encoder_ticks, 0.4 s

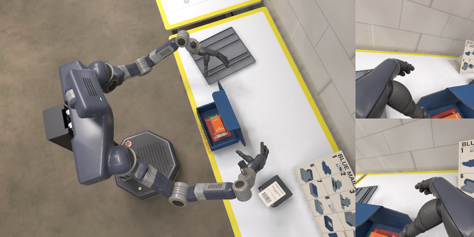R joints 44 59 -27 61 77 -80 9, 632 -295 1062, 3 79 -62, 100 -3 2, 96, tips 16 -12 123, 22 106 124, 4 107 125, -13 107 122, -28 104 102. L joints 34 51 -33 80 65 -71 30, 628 146 1061, 5 -79 -62, -100 -4 -2, 96, tips 15 12 123, 21 -106 124, 4 -106 125, -12 -107 122, -28 -104 102. Torso joints 583. Base. Camera 351 -514 2353, 0 34 -94, 95 -30 -10
2547,2725,1742,2737,2929,1135,2152,96,16,-12,123,22,106,124,4,107,125,-13,107,122,-28,104,102,2436,2628,1676,2957,2787,1243,2387,96,15,12,123,21,-106,124,4,-106,125,-12,-107,122,-28,-104,102,583,0,0,2048

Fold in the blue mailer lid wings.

2533,2660,1729,2799,2904,1177,2162,85,15,-2,124,21,94,125,4,98,125,-13,99,122,-28,101,104,2425,2572,1636,3002,2735,1303,2423,80,15,-2,124,21,-93,125,4,-97,125,-12,-98,122,-28,-101,104,583,0,0,2048
